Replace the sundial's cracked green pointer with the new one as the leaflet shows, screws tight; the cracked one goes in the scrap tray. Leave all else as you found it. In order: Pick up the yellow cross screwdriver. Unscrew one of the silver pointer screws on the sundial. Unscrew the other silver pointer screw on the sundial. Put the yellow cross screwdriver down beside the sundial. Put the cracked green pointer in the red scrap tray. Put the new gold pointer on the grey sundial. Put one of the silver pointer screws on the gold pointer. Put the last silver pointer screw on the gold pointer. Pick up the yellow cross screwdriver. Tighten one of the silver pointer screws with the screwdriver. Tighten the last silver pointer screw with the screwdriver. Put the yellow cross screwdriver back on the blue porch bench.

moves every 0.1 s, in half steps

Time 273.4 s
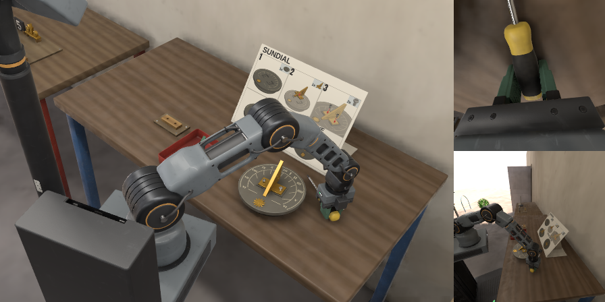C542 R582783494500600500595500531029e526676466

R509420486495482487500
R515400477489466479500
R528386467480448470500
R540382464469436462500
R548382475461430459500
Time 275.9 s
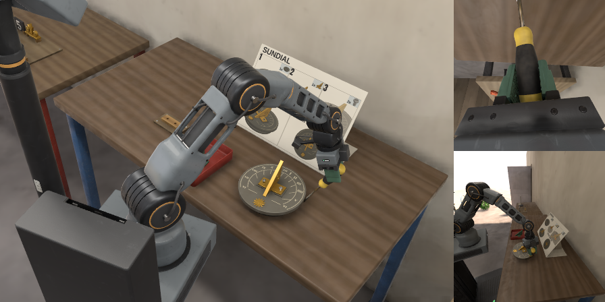C542 R578745496528595489536500593029e507649463

R435474527516500539500
R440482524514500536500
R447490520513500529500
R456494516510500524500
R466496513507500519500
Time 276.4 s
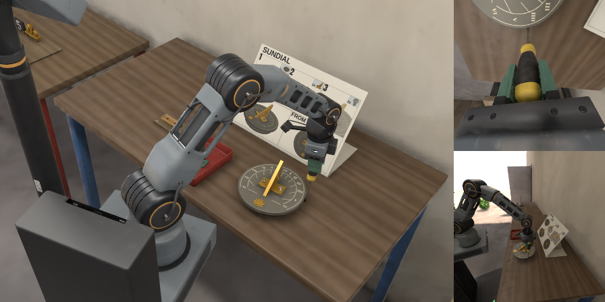C542 R565742501504600499536499593029e504646462

R480498508505500513500
hold
hold
hold
R505476497501478502500
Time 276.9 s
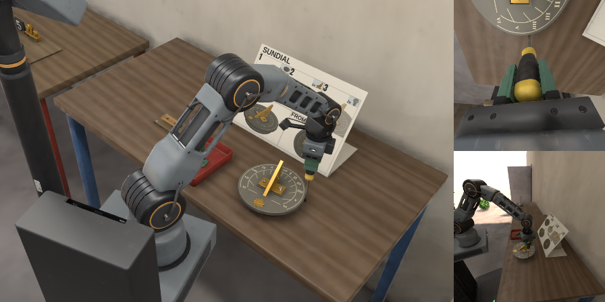C542 R563741502501600500535500594029e504646462

R507452496501454502500
R492428502501442502500
R465426511500440500500
R430454525499440498500
R407492530499440498500
